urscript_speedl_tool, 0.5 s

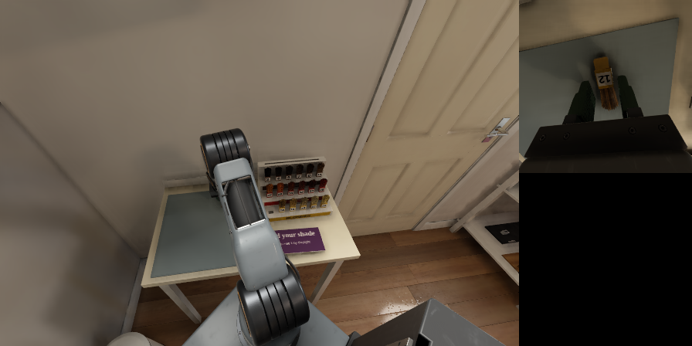R -162 743 615, -4 96 28, 99 0 14, 36. Base. Head -48 44. Camera 784, 0 70 72, 100 0 0

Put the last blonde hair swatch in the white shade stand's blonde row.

speedl(in_tool([-0.009, -0.001, 0.030, 0.00, 0.00, 0.00]), a=5)
rq_move(217)
set_base([0.000, 0.000, 0.000])
set_head([0.00, 0.00])
